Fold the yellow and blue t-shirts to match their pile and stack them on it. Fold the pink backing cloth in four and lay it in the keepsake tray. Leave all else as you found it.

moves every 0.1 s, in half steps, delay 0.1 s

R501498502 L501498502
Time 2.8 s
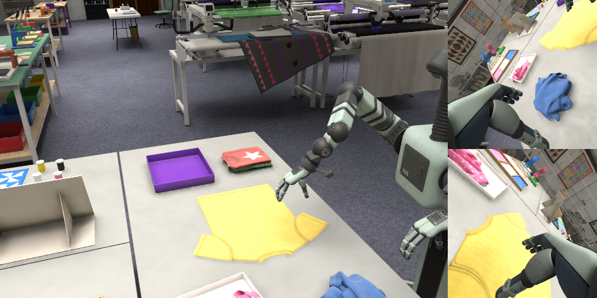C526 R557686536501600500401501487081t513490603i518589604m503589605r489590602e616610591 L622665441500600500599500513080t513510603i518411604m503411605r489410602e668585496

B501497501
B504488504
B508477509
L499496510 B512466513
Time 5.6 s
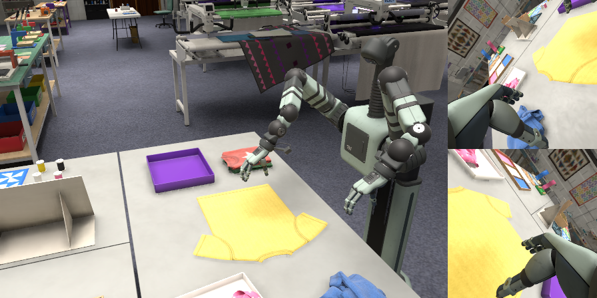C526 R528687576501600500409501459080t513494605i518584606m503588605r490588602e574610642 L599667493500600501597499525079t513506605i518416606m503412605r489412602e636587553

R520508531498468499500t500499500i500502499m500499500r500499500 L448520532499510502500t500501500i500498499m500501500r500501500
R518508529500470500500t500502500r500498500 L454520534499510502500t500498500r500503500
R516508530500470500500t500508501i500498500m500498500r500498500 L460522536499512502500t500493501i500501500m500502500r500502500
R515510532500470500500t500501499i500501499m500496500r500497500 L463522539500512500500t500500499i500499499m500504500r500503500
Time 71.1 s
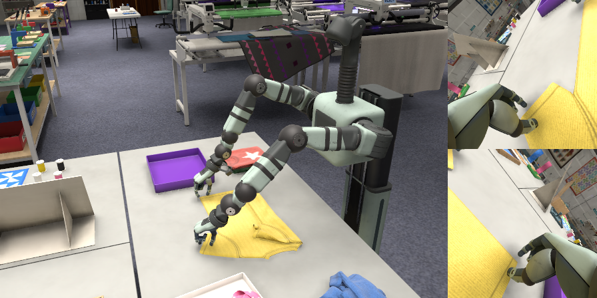C526 R474716592500600499404500471016t513520605i513559605m505537562r492534555e531608618 L480716514500600500598500478016t513481605i513441605m505464562r492466555e554625526

hold
L502500501
R502502501 L502502501
R502506499 L504504501
R502508499 L503506503
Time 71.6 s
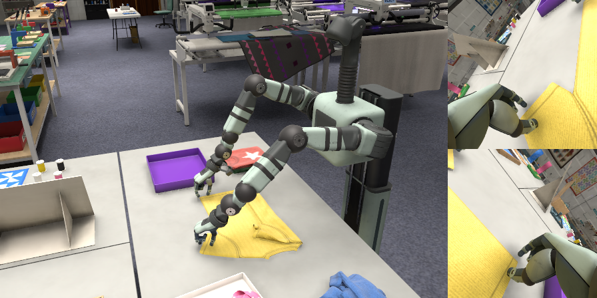C526 R474717592500600499404500470016t513520605i513559605m505537562r492534555e531608618 L480716514500600500598500478016t513481605i513441605m505464562r492466555e554625526

R502510499 L503508503
R502510499 L501506502
R502510499 L502506501
R502508499
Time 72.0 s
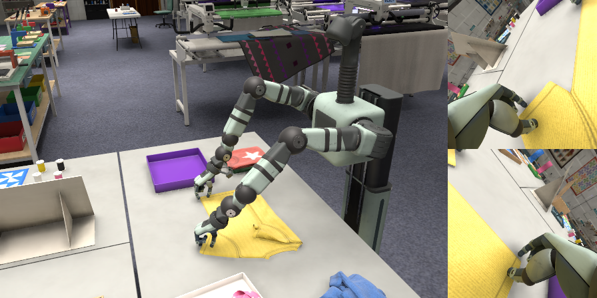C526 R474719591500600499404500470016t513520605i513559605m505537562r492534555e531610617 L480718514500600500598500478016t513481605i513441605m505464562r492466555e554627526

L502502501
hold
Rt501500500 L502502501
Lt499500500
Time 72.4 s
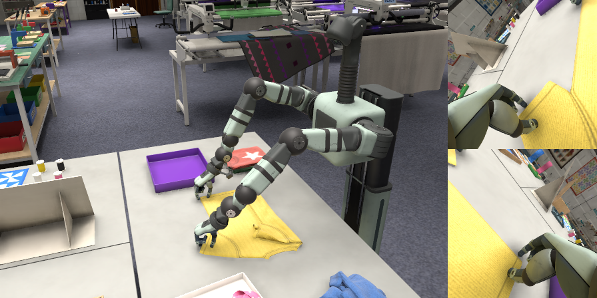C526 R474719591500600499404500470016t512519605i513559605m505537562r492534555e530611617 L480718514500600500598500478017t513481605i513441605m505464562r492466555e554628526

Rt501502500i500498500 Lt500498500
R504504501t501507499i500494499m500500499r500500499 L504502501t500494499i500505499m500500499r500500499
R506504502t501502500i500499500m500500501r500499500 L506502500t501489498i501509498m500500497r500500498
R506504502i500499500m500500501 Lt501488497i501511497r500500497
Rt501504499i500497499m500500499 L504500501t501490498i501508498m500500497
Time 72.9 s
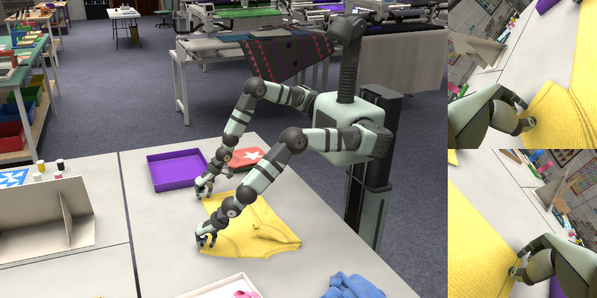C526 R475719591500600499404500470012t512522604i513556605m505536562r492534555e530611617 L480719514501600500598499478007t513475604i514447604m505464560r492466554e554627526

R506504502t501508498i501491498m500500497r500500498 L504500499i500505499m500500497r500500498
Rt502511497i502489497 L504498499t500496499r500500498
R506502502500500500500i501492498m500500497r500500497 L504498499t500496499i500503500m500500497r500500498
R506502502t501506499m500500497 L504498501r500500498
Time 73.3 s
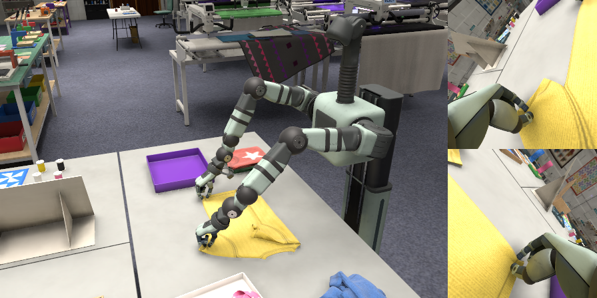C526 R475720592500600499404500470000t513529602i514548603m505536560r492533554e531611617 L481719514501600500598499478000t514468602i514453603m505464557r492466551e554627526

Ri500498500r500500498 L506498502t500497499i501503499m500500498r500500498
R506500502t500503500i500498500m500500497r500500498 Lt500496499i501504499m500500498r500500498
R506500502t500504499i500497499r500500498 L506498502m500499498r500499498
Rt501504499i501496499m500500497r500500498
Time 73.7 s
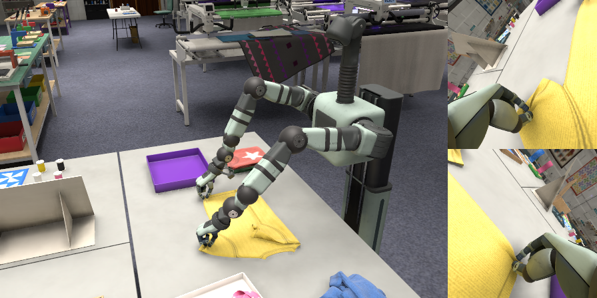C526 R476720592500600499404500470000t513532602i514546603m505537556r492533551e531611617 L481719514500600500598500478000t514467602i515454603m505463554r492466549e554626526

Rt501504499r500501498 Lt500495499i500504499m500499499
R503500503m500501498r500501498 Lr500499499
Rt500505499i500495499 Li500505499
Rm500501499r500501499 Lt500495498
Rr500501499 Lt500494498i501506498r499499500
Rt501506498i501494498
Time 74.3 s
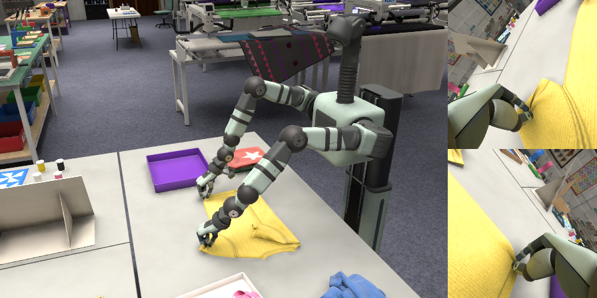C526 R476720592500600499404500470000t513533603i514546604m506538553r491535548e531610617 L482719514500600500598500478000t514467603i514454604m505462553r492464547e554626527

R502498501t501511496i502490496r500501499 L504496499t501489496i502510496
R503494503499500502500t501512496i502489496 L504488499499500502500t501488496i502511496
R505490504499500504500i502489495 L506480502499500504500
R505488504498500506500i502488495 L507476504499500504500t501488495i502512495
R503486503498500506500t502513495 L508476502499500504500t501487495
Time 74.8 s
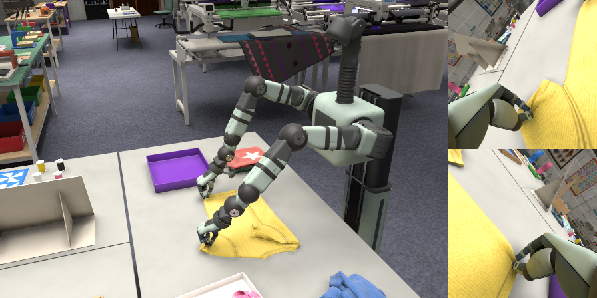C526 R477719592499600499404499470000t513533603i514545604m506538553r491536547e531609617 L482717514499600500598501478000t514466603i514454604m505462553r491464547e554623527

R503486503498500506500 L510478503499500504500
R503488503 L510478503499500504500
R505488504499500504500i501487495 L510476501499500504500
R505488504498500506500t501513495 L510476501499500504500
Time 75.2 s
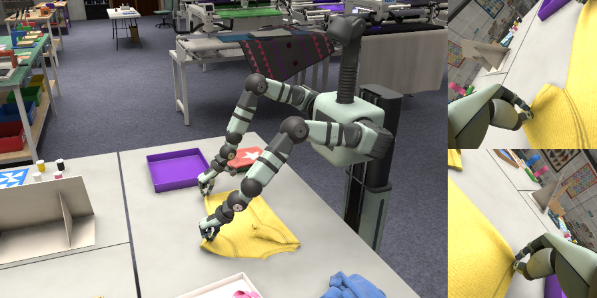C526 R477716593495600498405495470000t513533603i515546604m506538553r491536547e532607617 L484712514496600499598503478000t514466603i515454604m505462553r491464547e555618529

R508490502498500506500 L511476504499500504500
R508492502498500506500t502514495 L513476504498500506500
R508492502498500506500i503487494 L513474504498502506500
R508490502498500506500 L515474505498502506500
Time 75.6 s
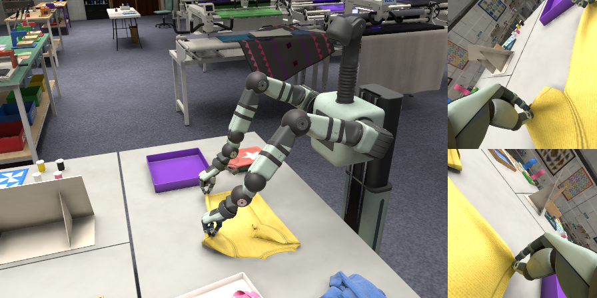C526 R478714593491600497405491471000t513533603i514545604m506538553r491536547e533605617 L486707515493600498597506478000t514466603i515454604m505462553r491464547e556613531

R509492505499500504500 L518474503499500504500
R509492505498500506500i498487494 L519474506499500504500
R510492503498500506500 L520474508498500506500
R510492503498500506500i497489495 L522476509498500506500
